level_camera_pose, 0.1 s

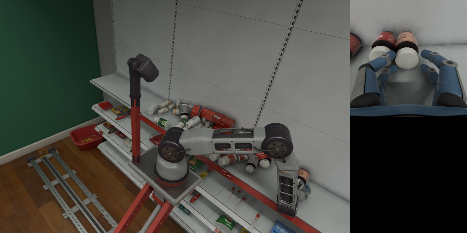R 754 917 771, 65 26 71, 74 0 -67, 53, tips 18 -35 147, 18 34 147, -18 34 147, -18 -35 147. Base. Camera 952, 5 56 83, 100 -9 0
R688729443565526571574500433053t500500500i500500500m500500500r500500500 B500500500

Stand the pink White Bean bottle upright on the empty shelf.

R689730444565526571574500432054t500500501
